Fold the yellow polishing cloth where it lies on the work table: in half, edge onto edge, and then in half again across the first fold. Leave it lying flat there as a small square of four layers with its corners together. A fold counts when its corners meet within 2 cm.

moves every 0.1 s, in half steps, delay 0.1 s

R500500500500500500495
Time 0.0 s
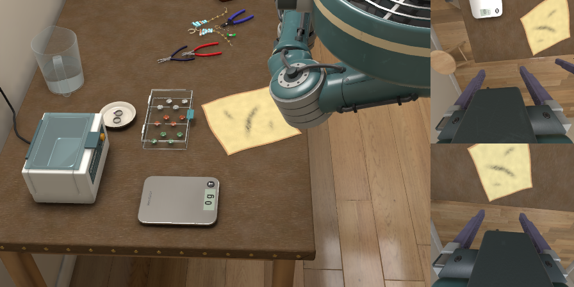C547 R534721519500600500507500600080e584660542 L525700461500600500506500600080e521644406

R492500506500498500500 L494500487
R478502514500496500486 L486500464
R463504525500492500500 L474500437
R450506531500488500482 L467500416
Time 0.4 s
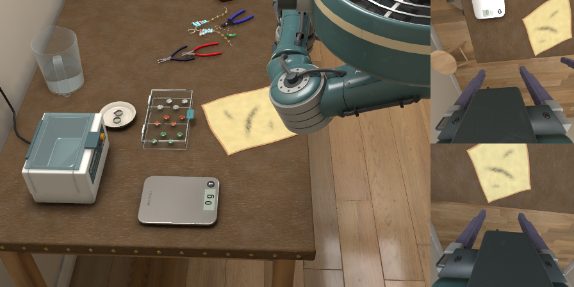C547 R531722521500600500505500600070e583660542 L524700457500600500506500600080e521644403

R445508538500486500500 L463500407
R443508539500486500487 L461500403
R440510542501484502500 L462500401
R435512542501482502477 L462500401
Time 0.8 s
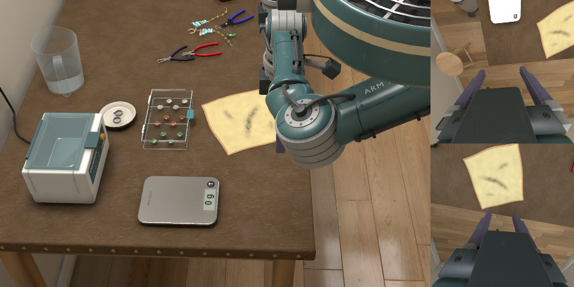C547 R521723528501600500496500600045e575660541 L517700439500600500507500600080e521643386

R431516546501478502500 L463500407
R426522550500474500488 L468500418
R428526550501472502500 L477500443
R437526541501472502500 L489500470
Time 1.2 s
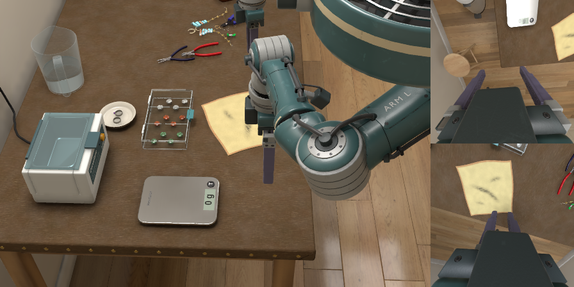C547 R507727536501600499480501598024e564660539 L510700422500600500507500600080e526640370

R455524531501476502500
R469520523503482501500 L500500500
R482514513
R492506506
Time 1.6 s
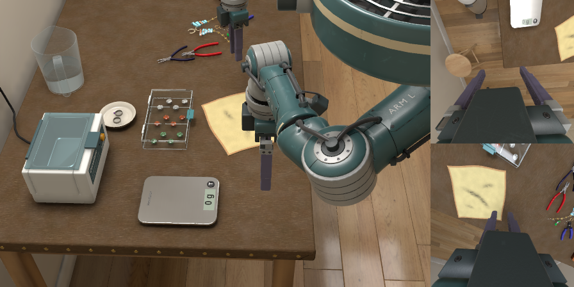C547 R499731542501600500466501594024e552658533 L509700420500600500507500600080e528639367

hold
hold
hold
E497503
E481521
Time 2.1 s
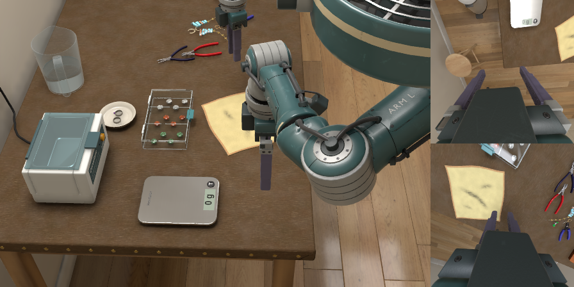C547 R498732542500600500466500594024e551658533 L509700420500600500507500600080e528639367

E454551
E425584
E407605
E406606
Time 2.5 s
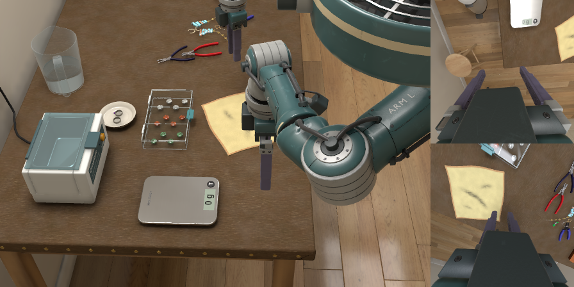C547 R498732542500600500466500594024e551658533 L509700420500600500507500600080e528639367

E423585
E453552
hold
hold
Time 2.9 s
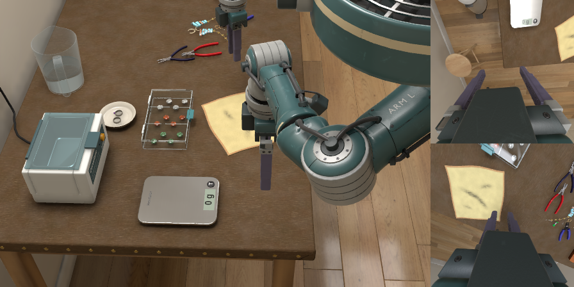C547 R498732542500600500466500594024e551658533 L509700420500600500507500600080e528639367

hold
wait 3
R500502500 L500502500
R500512500e500510500 L500510500e498504499
R500526500e500526500 L500526500e498520499
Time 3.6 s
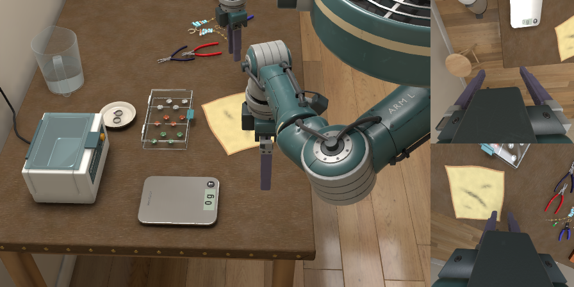C547 R498732542500600500466500594024e551658533 L509700420500600500507500600080e528639367

R500542500e500540500 L500540500e498536499
R500554500e498548496 L500554500e501550498
R500556500e496548495 L500558500e503552500
R500552500e498546496 L500554500e503550500
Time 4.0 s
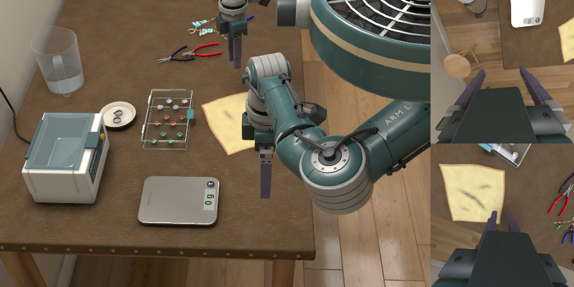C547 R498739542500600500466500594024e551664532 L509707420500600500506500600080e527645367

R500546500e498544499 L500546500e500544500
R500544500e500544500 L500542500e500542500
R498542499e500544500 L500542500e500542500
R500542500e502544501 L500542500e501544498
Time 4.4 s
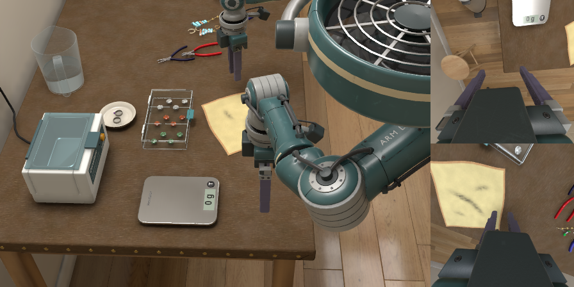C547 R498749542500600500466500594024e550673532 L509717420500600500507500600080e528654367

R500542500e502544501 L500542500e500544500
R500542500e502544501 L500542500e500544500
R500536500e502542504 L500534500e498540499
R500522500e504534505 L500522500e498530499
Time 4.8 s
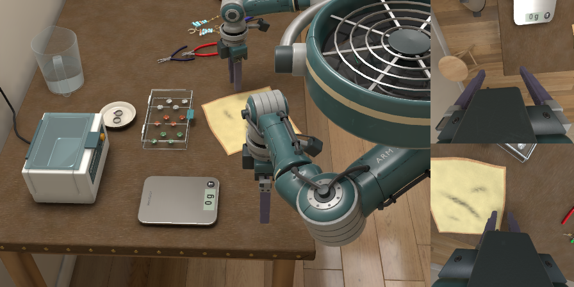C547 R498757542500600500466500594024e550681532 L509725420500600500507500600080e528663367

hold
hold
hold
R500502500
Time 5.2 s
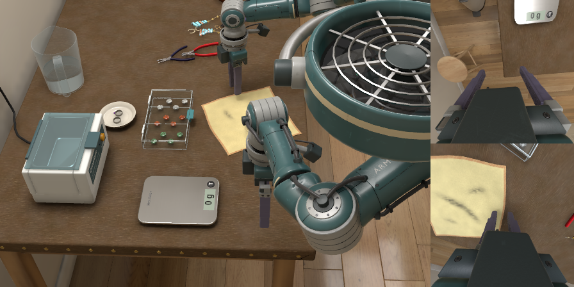C547 R498759542500600500466500594024e551686533 L509728420500600500506500600080e527666367

hold
R500504500
R501516498
R503528500499498502500
R503532500
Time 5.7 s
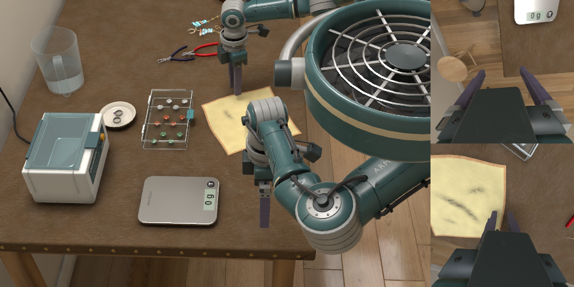C547 R498761542500600500466500594024e551686532 L509728420500600500507500600080e527666367

R502526501
R500520500
R498516499
R498512499
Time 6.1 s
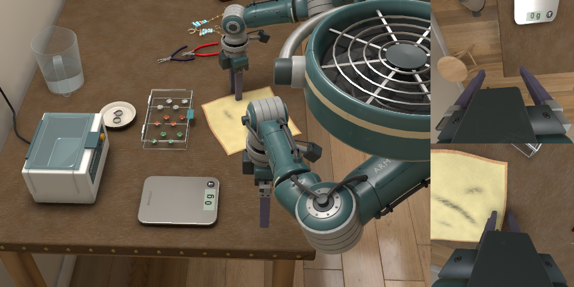C547 R499765542500600499465501594024e550686530 L509728420500600500507500600080e527666367

R500508497502500501494
R500506497
R501504496502502501488
R501504496
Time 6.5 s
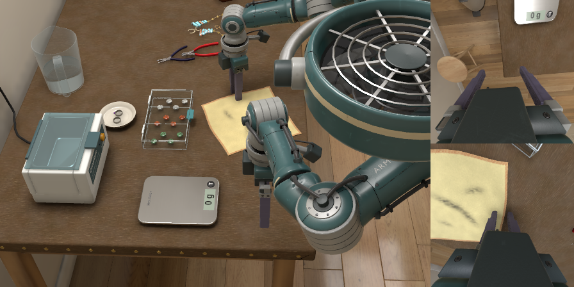C547 R499765542500600499465501594019e549686530 L509728420500600500507500600080e527667367

R504504495502500501494
R503504492
R505504494
R503504492500500500495
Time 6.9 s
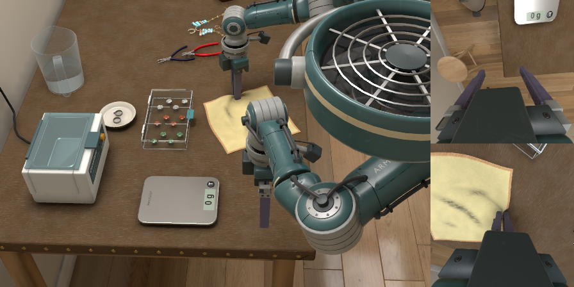C547 R499765541500600499465501594004e551687530 L509728420500600500507500600080e527667367

R504504491
R504506491
hold
hold
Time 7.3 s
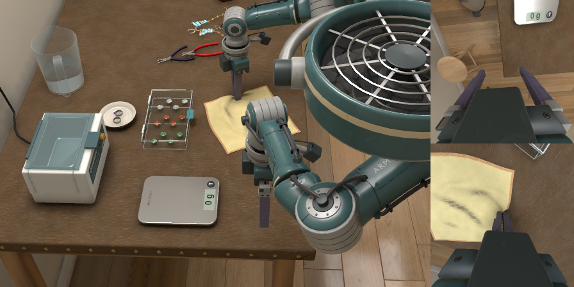C547 R499765540500600500465500594002e551688531 L509728420500600500507500600080e527667367

R504500495515502503500
R505492494529504508500
R505486494539502511500
R502484497538500513500
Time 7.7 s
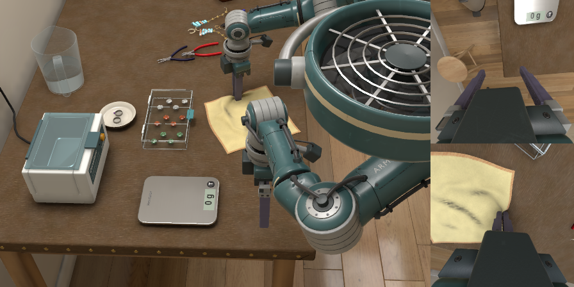C547 R499764540497600509466491594002e554689531 L509728420500600500507500600080e527667367

R501484498538500513500
R502486497539500514500
R502488494539500514500
R503490492538500513500
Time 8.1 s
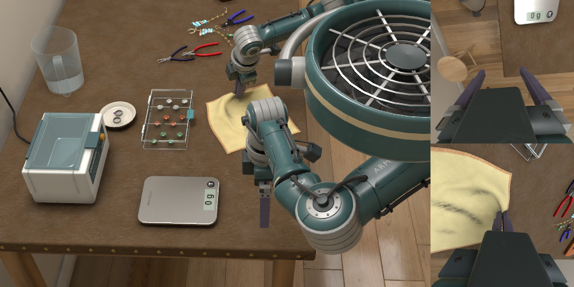C547 R500761539488593534468464588002e559692531 L509728420500600500507500600080e527667367

R501488491538500513500
R503488490539500514500
R505490486539500514500
R507492483538500513500
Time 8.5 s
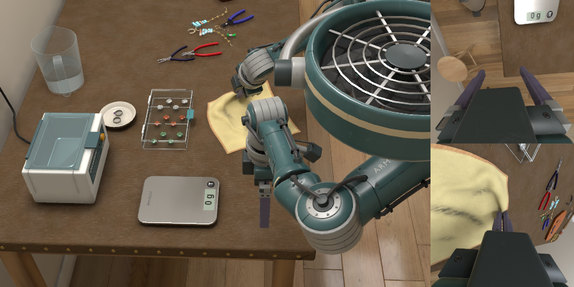C547 R500759537480580556473441576002e560696527 L509728420500600500507500600080e527667367

R510492473536500511500
R511492464533500512500
R515496456521500508500
R517500453510500503500
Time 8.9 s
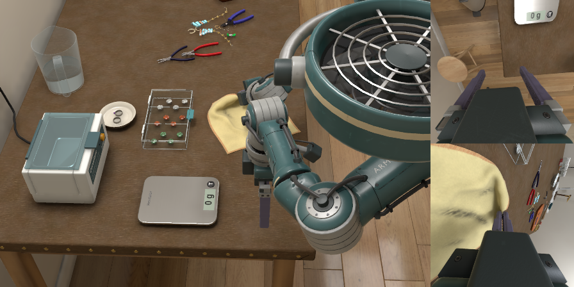C547 R502757532474563573479422559002e560700519 L509728420500600500507500600080e527667367

R518502451
R518504451
R511502468
hold
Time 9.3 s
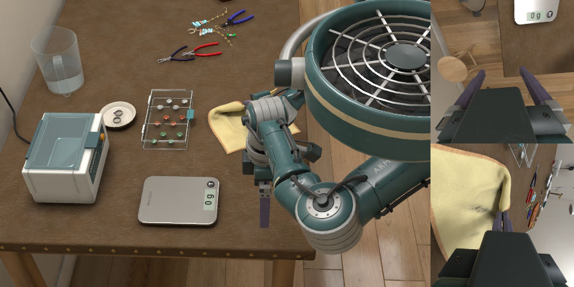C547 R505757524473559576480419555002e561702512 L509728420500600500507500600080e527667367

R500500500
hold
hold
R500500500
hold
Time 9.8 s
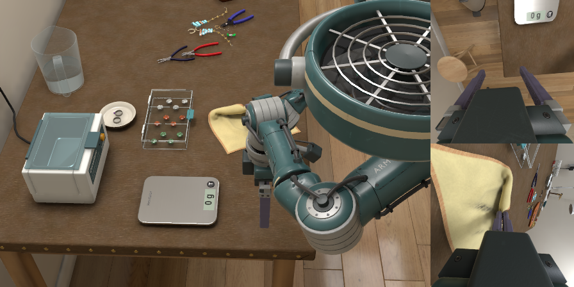C547 R506757521473559576480419556002e561702511 L509728420500600500507500600080e527667367

R504500491
R508502476496500499500
R515504459492500497500
R520504445485500494500
R523506438482500494500
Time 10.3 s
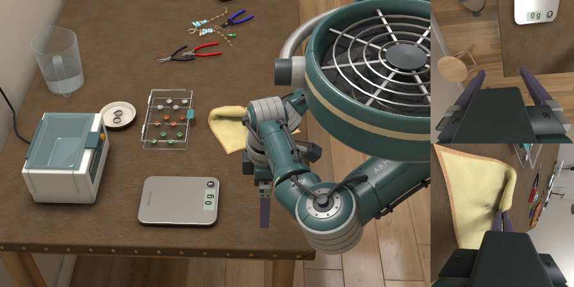C547 R507758517473561575479421557002e561703509 L509728420500600500507500600080e527667367

R523506438482500494500
R521508441484500495500
R518510451486498495500
R514510461491498496500
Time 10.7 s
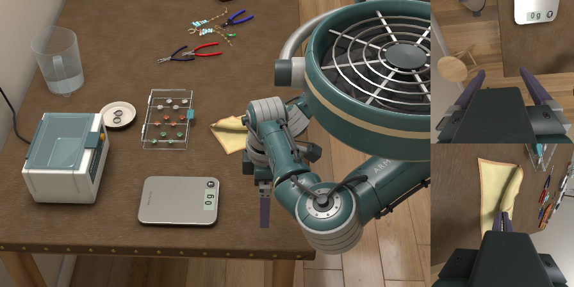C547 R512759506476570567476429566002e563704506 L509728420500600500507500600080e527667367

R510508473494500498500
R506506482496500499522
hold
hold
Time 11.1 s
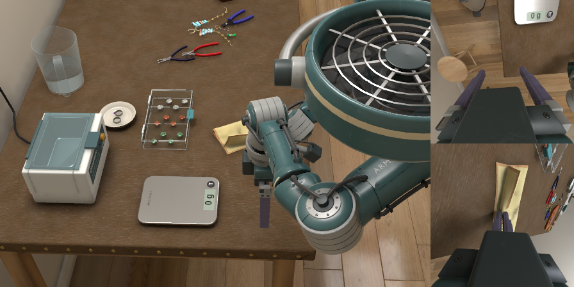C547 R514760499477574563474433570002e564705503 L509728420500600500507500600080e527667367

hold
hold
hold
hold
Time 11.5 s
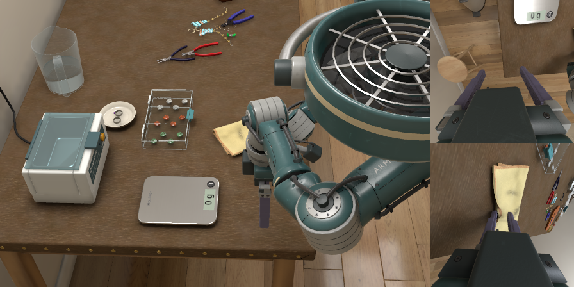C547 R514760499477574563474433570023e564705503 L509728420500600500507500600080e527667367

hold
R501496496
R504490488
R503476482494500498500e490498503
R495460484486500495500
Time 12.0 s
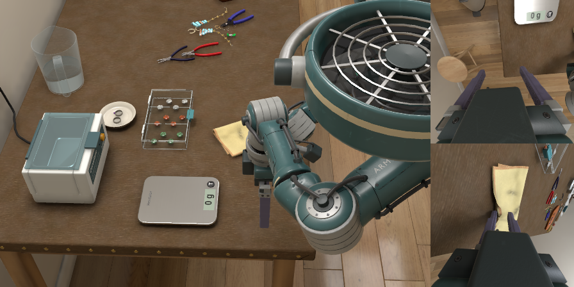C547 R515759498477575562474433570024e564705503 L509728420500600500507500600080e527667367

R482454494477500491500
R471460506469500488500
R460468518465500487503
R450474525465500487500
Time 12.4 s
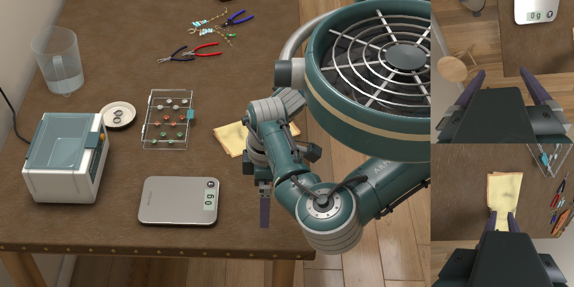C547 R511751497482585549470448580024e561704507 L509728420500600500507500600080e527667367

R445480532464500489504
R444488533465500490500
R447494536467500488500
R450498535465500487500
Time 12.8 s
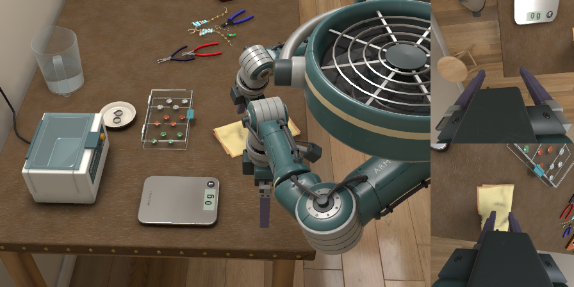C547 R501748503490596528466471589028e555700513 L509728420500600500507500600080e527667367

R457502528467500488500
R467504521470502490500
R482508511478502494503
R490508507484500495500
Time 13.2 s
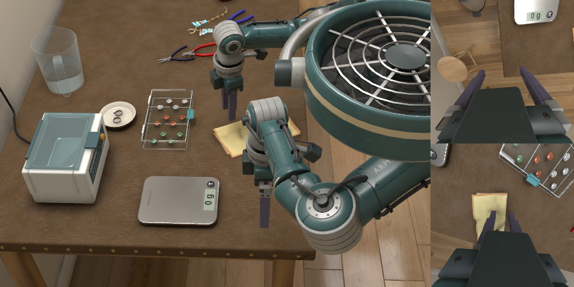C547 R493748508498600506466493594028e548694516 L509728420500600500507500600080e527667367

R495508504490500497500
hold
hold
R500500500
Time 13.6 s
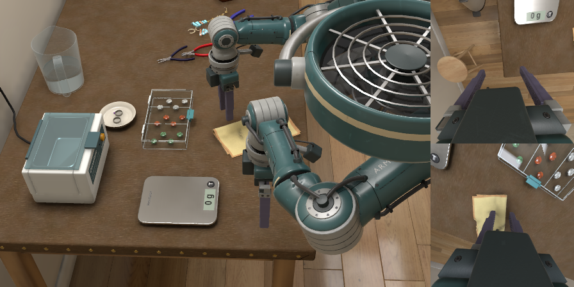C547 R492750509500600500466500594031e547693517 L509728420500600500507500600080e527667367

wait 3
R500502497500508500500
R499504494500518500500
R498504489500528500500
R497504488500536500500
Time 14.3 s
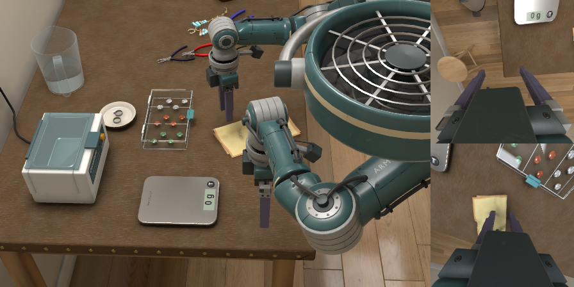C547 R492750508500600500468500595031e547693516 L509728420500600500507500600080e527667367

R498506486500538500500
R498506486500540500500
R498506486500540500500
R497506488500540500500
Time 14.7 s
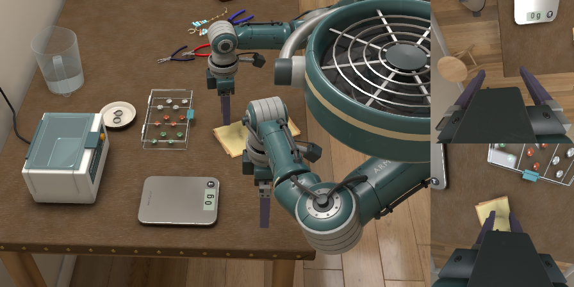C547 R491751506500600500491500600031e546694513 L509728420500600500507500600080e527667367

R497508488500538500500
R498508489500538500500
R498506489500538500500
R498506489500540500500
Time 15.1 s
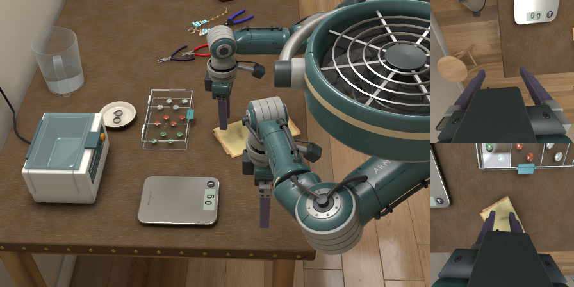C547 R491752503500600500521500598031e546695510 L509728420500600500507500600080e527667367

R497506490500540500500
R499506492500538500500
R499506492500538500500
R499506492500540500500
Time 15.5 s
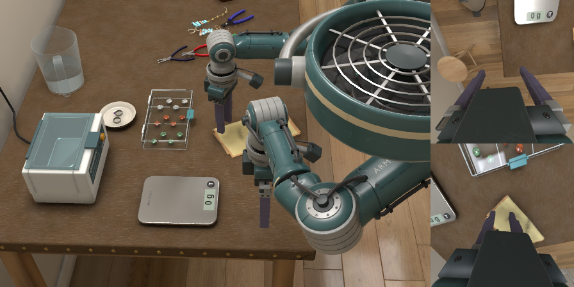C547 R491754501500600500546500589031e546695507 L509728420500600500507500600080e527667367

R497508490500540500500
R498508493500540500500
R498508493500538500500
R498506493500538500500
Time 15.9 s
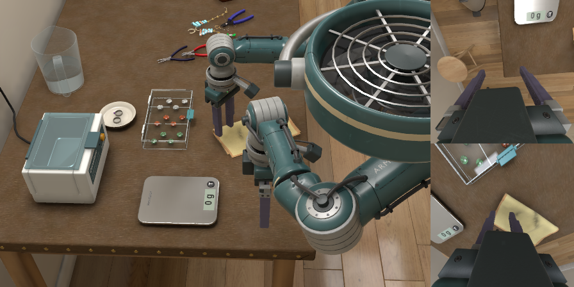C547 R490755500500600500568500574031e546696504 L509728420500600500507500600080e527667367

R498508493500538500500
R499506494500538500500
R499506494502534501500
R500506497500530500500
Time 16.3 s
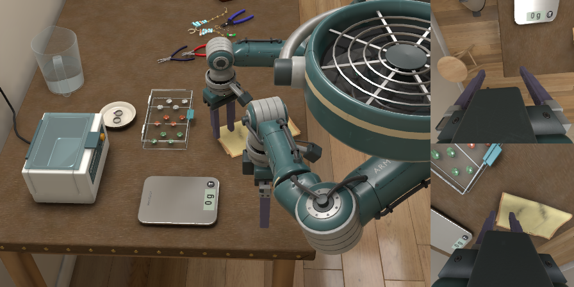C547 R490756499500600500584500554031e545696501 L509728420500600500507500600080e527667367

R500506497500522500500
R500504497500516500500
R500504497
hold
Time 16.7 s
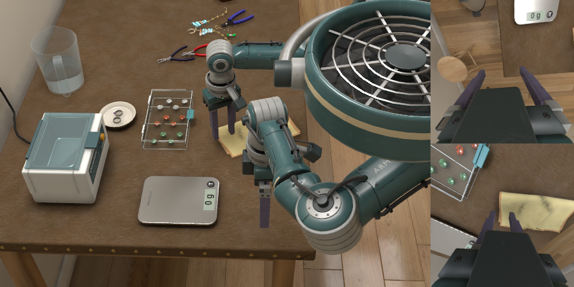C547 R490757498500600500592500539031e545696500 L509728420500600500507500600080e527667367

hold
hold
R500514500500502500500
R500528500
R500532497500502500500
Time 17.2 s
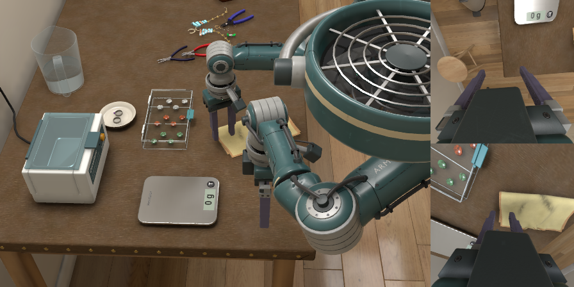C547 R490758498500600500593500538031e545696499 L509728420500600500507500600080e527667367

R498526499
R498518499
R500514500500500500492
R503508500
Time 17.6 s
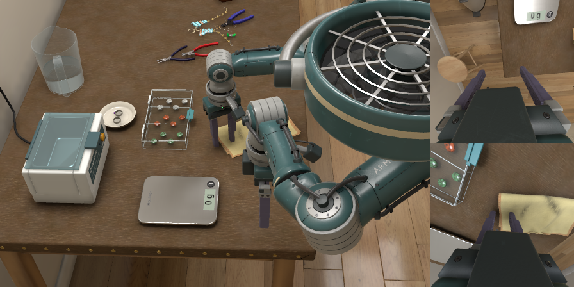C547 R490764498500600500593500537031e544695499 L509728420500600500507500600080e527667367

R504502501500500500484
R508502503
R508502503499500502487
R508502503
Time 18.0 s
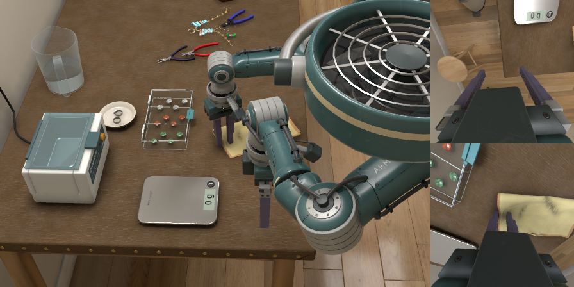C547 R490765498500600500593500537015e545695499 L509728420500600500507500600080e527667367

R508502503500500500495
R510502503
R509502504
R508502503
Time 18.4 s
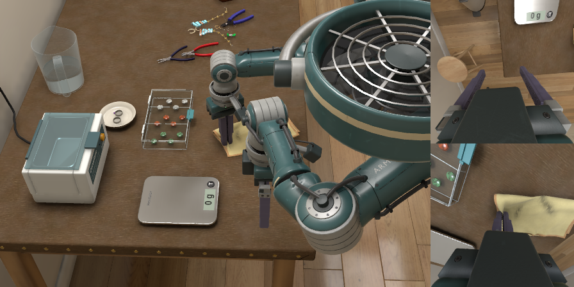C547 R491765498500600500593500537002e547697499 L509728420500600500507500600080e527667367

R506500502499500502500
R504492501495500514500
R503482502490500525500
R503476502488500533500
